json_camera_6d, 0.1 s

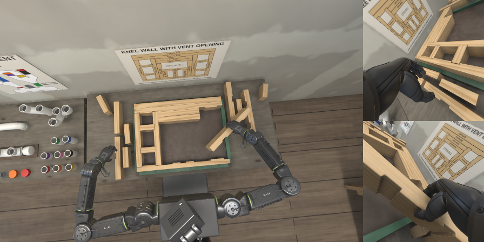R 317 51 1287, -17 8 98, -70 -71 -7, 32, tips 12 15 104, 18 59 105, 4 60 106, -10 60 103, -23 59 92. L -417 207 1195, 1 20 98, -40 90 -18, 48, tips 13 -9 104, 18 -70 105, 3 -69 105, -10 -70 102, -23 -72 92. Base. Camera 1460, 0 -20 -98
{"right": {"position": [0.317, 0.051, 1.287], "rotation": [-0.691, 0.702, -0.173, -0.703, -0.708, -0.066], "gripper": 0.032, "thumb": [0.012, 0.015, 0.104], "index": [0.018, 0.059, 0.105], "middle": [0.004, 0.060, 0.106], "ring": [-0.010, 0.060, 0.103], "little": [-0.023, 0.059, 0.092]}, "left": {"position": [-0.417, 0.207, 1.195], "rotation": [0.918, 0.386, -0.089, -0.396, 0.900, -0.184], "gripper": 0.048, "thumb": [0.013, -0.009, 0.104], "index": [0.018, -0.070, 0.105], "middle": [0.003, -0.069, 0.105], "ring": [-0.010, -0.070, 0.102], "little": [-0.023, -0.072, 0.092]}, "base": [0.000, 0.000, 0.000]}

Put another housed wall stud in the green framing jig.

{"right": {"position": [0.289, 0.053, 1.284], "rotation": [-0.532, 0.821, -0.207, -0.816, -0.562, -0.132], "gripper": 0.017, "thumb": [0.012, 0.054, 0.089], "index": [0.017, 0.040, 0.099], "middle": [0.004, 0.049, 0.102], "ring": [-0.011, 0.054, 0.101], "little": [-0.023, 0.056, 0.091]}, "left": {"position": [-0.418, 0.208, 1.195], "rotation": [0.918, 0.386, -0.090, -0.396, 0.900, -0.182], "gripper": 0.048, "thumb": [0.013, -0.009, 0.104], "index": [0.017, -0.070, 0.105], "middle": [0.003, -0.070, 0.105], "ring": [-0.010, -0.071, 0.102], "little": [-0.023, -0.071, 0.092]}, "base": [0.000, 0.000, 0.000]}
